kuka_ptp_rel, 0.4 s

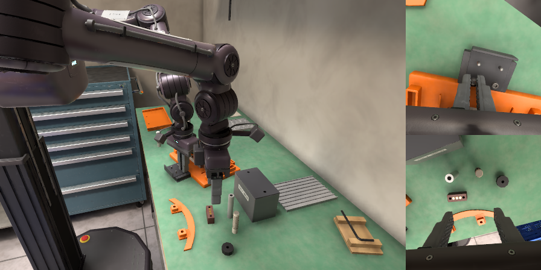R joints 109 60 -121 99 -74 6 -49, 475 -345 952, 0 0 -100, -8 -100 0, 59. L joints 94 -14 -123 75 -58 12 -146, 425 -105 854, 0 1 -100, -55 83 1, 8. Torso joints 772. Base. Camera 373 -787 1329, 15 87 -46, 99 -17 0

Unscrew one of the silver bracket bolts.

L: PTP_REL {A1 -6.47, A2 2.93, A3 8.55, A4 -2.49, A5 -8.37, A6 -7.47, A7 40.23}
L: GRIP(0.5)
